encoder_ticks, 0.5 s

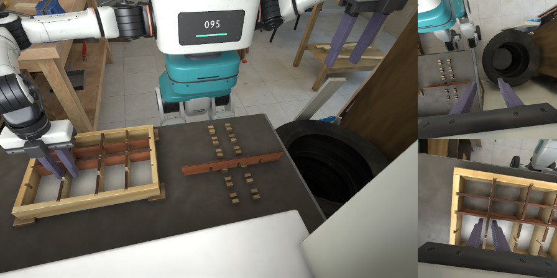R joints 104 80 -101 100 -88 92 -158, 412 -461 47, 0 -1 -100, 3 100 -1, 25. L joints 141 48 -108 93 -56 109 -134, 403 271 298, 1 0 -100, -1 100 0, 63. Torso joints 257. Base. Camera 823 -205 576, -63 21 -75, 26 96 5
3228,2957,895,3187,1050,3092,249,25,3648,2599,823,3109,1414,3286,522,63,257,0,0,2048

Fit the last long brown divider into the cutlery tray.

3279,2897,962,3205,1104,3192,437,25,3648,2599,823,3109,1414,3286,521,63,257,0,0,2048
